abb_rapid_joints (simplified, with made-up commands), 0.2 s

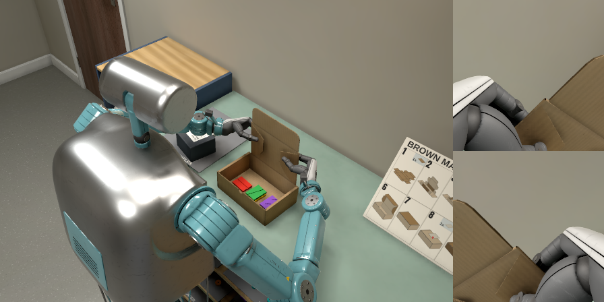R joints 27 34 -32 97 103 -25 25, 529 -77 180, 1 100 -8, 100 -1 0, 4, tips 15 31 124, 22 49 125, 4 51 123. L joints 42 42 -56 96 138 -11 1, 532 60 181, -1 -100 -8, -100 1 0, 5, tips 16 -33 122, 20 -51 124, 5 -53 123. Torso joints 347. Base. Camera -326 -693 1146, 51 54 -67, 73 -69 0
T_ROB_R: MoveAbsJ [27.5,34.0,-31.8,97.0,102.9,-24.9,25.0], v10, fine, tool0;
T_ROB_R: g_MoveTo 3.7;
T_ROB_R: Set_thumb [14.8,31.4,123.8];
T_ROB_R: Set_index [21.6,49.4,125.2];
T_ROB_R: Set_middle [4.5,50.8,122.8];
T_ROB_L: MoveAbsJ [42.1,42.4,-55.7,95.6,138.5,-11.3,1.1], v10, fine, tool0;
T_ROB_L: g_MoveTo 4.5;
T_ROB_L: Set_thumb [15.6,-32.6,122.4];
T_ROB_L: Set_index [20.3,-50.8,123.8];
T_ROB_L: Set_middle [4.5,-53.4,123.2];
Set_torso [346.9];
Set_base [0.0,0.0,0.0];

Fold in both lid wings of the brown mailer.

T_ROB_R: MoveAbsJ [27.5,34.1,-31.8,96.9,102.9,-24.9,24.9], v10, fine, tool0;
T_ROB_R: g_MoveTo 0.0;
T_ROB_R: Set_thumb [18.8,64.4,108.8];
T_ROB_R: Set_index [18.1,27.6,113.4];
T_ROB_R: Set_middle [5.1,42.2,117.7];
T_ROB_L: MoveAbsJ [42.1,42.5,-55.6,95.6,138.5,-11.3,1.1], v10, fine, tool0;
T_ROB_L: g_MoveTo 0.0;
T_ROB_L: Set_thumb [18.6,-57.3,112.1];
T_ROB_L: Set_index [19.1,-27.7,111.7];
T_ROB_L: Set_middle [4.6,-42.7,118.8];
Set_base [-0.1,0.0,0.0];
